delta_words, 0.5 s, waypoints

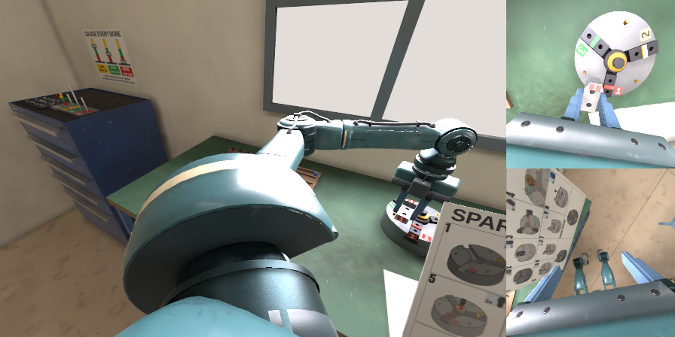R 451 156 -81, 0 100 0, 18 0 -98, 110. L 394 381 371, 0 100 0, 69 0 -72, 28. Base. Head 80 34. Camera 488, 0 56 83, 100 0 0

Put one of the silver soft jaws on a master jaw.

R right 0 L right 33 down 6 near 19 ccw 3 close 9 B500500500 E500500
